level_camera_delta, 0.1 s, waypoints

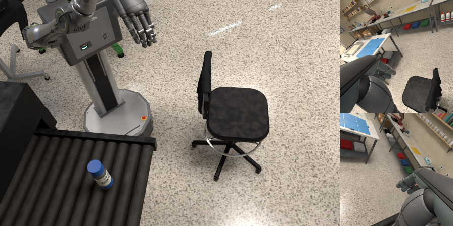R -139 589 758, 0 100 0, 61 0 -79, 114, tips 18 -13 147, 25 124 148, 5 125 149, -15 125 145, -33 123 122. L 136 658 1346, -8 100 -6, -64 -1 76, 114, tips 18 13 147, 25 -124 148, 5 -124 149, -15 -125 145, -33 -123 122. Camera 2145, -5 82 57, 100 7 0

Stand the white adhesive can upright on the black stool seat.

R500500500500500500500 L540570460493496507500
